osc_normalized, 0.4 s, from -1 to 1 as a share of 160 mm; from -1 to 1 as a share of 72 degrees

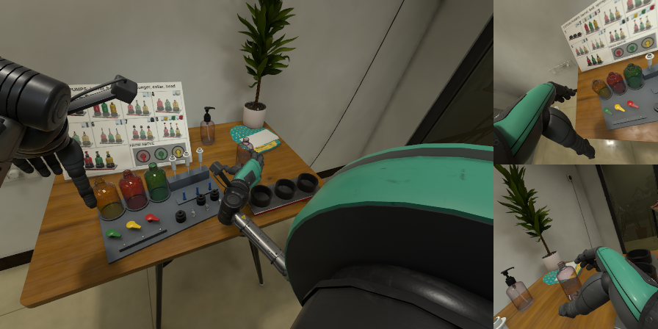R 466 -497 870, 82 -45 -35, -34 -88 33, 84, tips 15 -3 124, 21 96 126, 4 96 125, -12 97 122, -28 98 106. L 488 -93 1025, 0 0 -100, -100 0 0, 96, tips 15 12 123, 21 -106 124, 4 -106 125, -13 -107 122, -28 -104 102. Base. Head -49 35. Camera 110 -66 1311, 46 -62 -63, -75 -66 9

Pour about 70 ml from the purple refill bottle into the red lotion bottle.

[0.032, -0.185, -0.092, 0.122, -0.181, -0.284, -0.74, 0.000, 0.000, 0.000, 0.000, 0.000, 0.000, 0.000, 0.000, 0.000, 0.000, 0.000, 0.000, 0.000, 0.000, 0.000, 0.000, 0.000, 0.000, 0.000, 0.000, 0.000, -1.00, 0.000, 0.000, 0.000, 0.000, 0.000, 0.000, 0.000, 0.000, 0.000, 0.000, 0.000, 0.000, 0.000, 0.000, 0.000, 0.000, 0.000, 0.000, 0.000, 0.000]
